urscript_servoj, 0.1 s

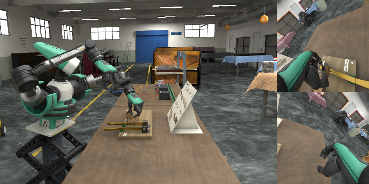R joints 152 53 -107 95 92 -90 52, 538 -259 1183, -1 0 -100, 97 -24 -1, 31, tips 15 24 125, 24 69 125, 7 70 125, -10 40 66, -22 39 60. L joints 123 34 -105 101 85 -56 41, 559 17 966, -2 1 -100, -86 51 2, 19, tips 16 -23 107, 17 -69 107, 6 -45 63, -10 -43 56, -22 -42 51. Torso joints 185. Base. Camera 1030 -1336 1376, -31 93 -18, 95 31 -2
servoj([2.6520, 0.9239, -1.8651, 1.6566, 1.6061, -1.5662, 0.9051]) # right
rq_move(174) # right
set_thumb([0.015, 0.024, 0.125]) # right
set_index([0.024, 0.069, 0.125]) # right
set_middle([0.007, 0.070, 0.125]) # right
set_ring([-0.010, 0.040, 0.066]) # right
set_little([-0.022, 0.039, 0.060]) # right
servoj([2.1448, 0.5964, -1.8260, 1.7595, 1.4750, -0.9709, 0.7123]) # left
rq_move(204) # left
set_thumb([0.016, -0.023, 0.107]) # left
set_index([0.017, -0.069, 0.107]) # left
set_middle([0.006, -0.045, 0.063]) # left
set_ring([-0.010, -0.043, 0.056]) # left
set_little([-0.022, -0.042, 0.051]) # left
set_torso([0.185])
set_base([0.000, 0.000, 0.0000])

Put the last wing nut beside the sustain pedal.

servoj([2.6490, 0.9231, -1.8670, 1.6557, 1.6050, -1.5637, 0.9051]) # right
rq_move(173) # right
set_ring([-0.010, 0.040, 0.065]) # right
set_little([-0.021, 0.039, 0.060]) # right
servoj([2.0403, 0.6304, -1.7347, 1.6688, 1.6963, -0.9191, 0.1659]) # left
rq_move(244) # left
set_thumb([0.016, -0.031, 0.105]) # left
set_index([0.018, -0.060, 0.104]) # left
set_ring([-0.010, -0.042, 0.056]) # left
set_little([-0.021, -0.041, 0.051]) # left
